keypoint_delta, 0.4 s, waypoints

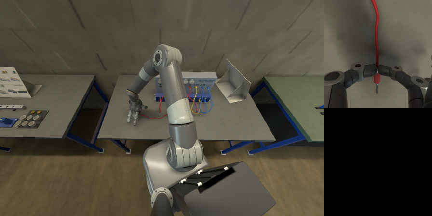R -215 857 508, -2 100 -5, -39 -5 -92, 0, tips 0 -14 158, 30 114 165, 0 9 161, -30 116 165. Base. Head -24 56. Camera 1699, 0 83 55, 100 0 0

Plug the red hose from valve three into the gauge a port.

R540462516509500507500502513t500504498i500501500m500494497r500499499
